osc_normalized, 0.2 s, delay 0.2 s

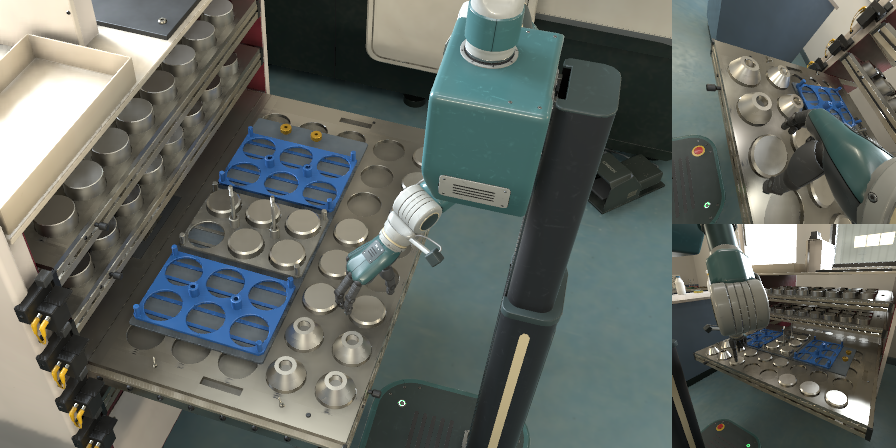R 207 -25 56, 0 1 -100, 73 68 1, 85, tips 15 -4 125, 24 96 126, 6 97 125, -10 40 66, -21 39 60. Base. Camera -23 999 1394, 19 -66 -73, -96 -29 1

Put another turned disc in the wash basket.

[0.000, 0.000, 0.000, 0.000, 0.000, 0.000, -0.78, 0.000, 0.000, 0.000, 0.000, 0.000, 0.000, 0.000, 0.000, 0.000, 0.000, 0.000, 0.000, 0.000, 0.000, 0.000, 0.000, 0.000, 0.000]
